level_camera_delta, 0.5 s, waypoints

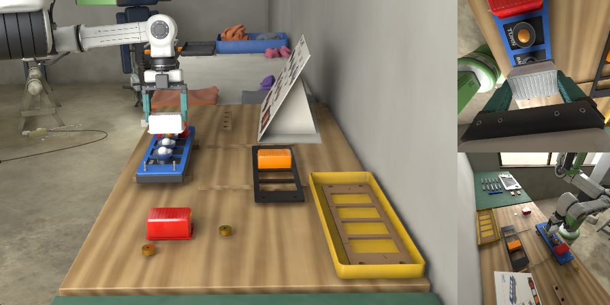R -174 391 1344, 0 99 -13, 100 -1 -2, 85. Base. Camera 533, -1 35 94, 100 3 0

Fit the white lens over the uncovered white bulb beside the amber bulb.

R495522509500500500491 B500500500
